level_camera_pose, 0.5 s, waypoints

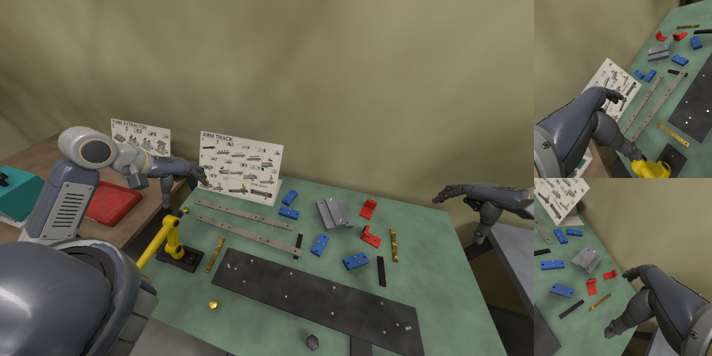R 479 409 267, 1 100 0, -12 0 99, 96, tips 15 -12 123, 24 105 124, 6 106 125, -10 40 67, -21 39 60. L -228 409 350, 0 100 0, -68 0 -73, 96, tips 15 12 123, 24 -105 124, 6 -106 125, -10 -40 66, -22 -39 60. Base. Head 18 45. Camera 767, 0 71 71, 100 0 0
R620602317501600500488500599096t500500500i500500500m500500500r500500500l500500500 L443602338500600500432500427096t500500500i500500500m500500500r500500500l500500500 B500500500 E500500

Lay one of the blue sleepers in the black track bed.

Ri499500500 L443602337i499500500l501500500 B589574499
